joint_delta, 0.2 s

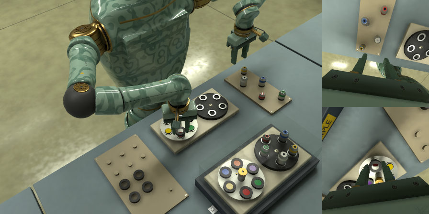R joints 108 32 -110 118 -115 87 -91, 410 -115 921, 0 0 -100, -50 -87 0, 35. L joints 118 70 -107 144 128 -104 105, 317 261 985, -1 0 -100, 0 -100 0, 47. Torso joints 298. Camera 936 -494 1764, -58 34 -74, 58 81 -8

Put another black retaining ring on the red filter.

R490498494496491491504494
